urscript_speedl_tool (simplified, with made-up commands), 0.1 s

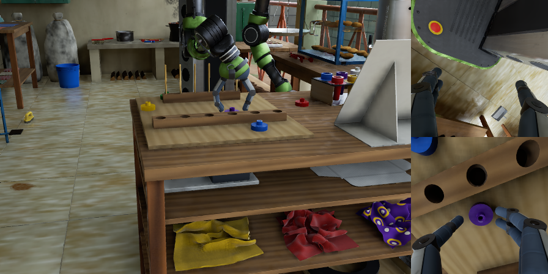R 87 338 1247, 0 100 0, -100 0 6, 56, tips 0 -37 145, 12 36 146, -12 36 146. L 270 654 1980, -34 91 23, -76 -41 51, 126, tips 0 75 145, 12 -74 147, -12 -74 146. Base. Camera 1179, 0 33 94, 100 -1 0

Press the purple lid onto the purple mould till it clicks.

right: speedl(in_tool([0.001, 0.000, 0.015, 0.00, 0.00, 0.00]), a=5)
right: rq_move(154)
right: set_thumb([0.000, 0.000, 0.000])
right: set_index([0.000, 0.000, 0.000])
right: set_middle([0.000, 0.000, 0.000])
left: speedl(in_tool([0.000, 0.000, 0.000, 0.00, 0.00, 0.00]), a=5)
left: rq_move(0)
left: set_thumb([0.000, 0.000, 0.000])
left: set_index([0.000, 0.000, 0.000])
left: set_middle([0.000, 0.000, 0.000])
set_base([0.000, 0.000, 0.00])
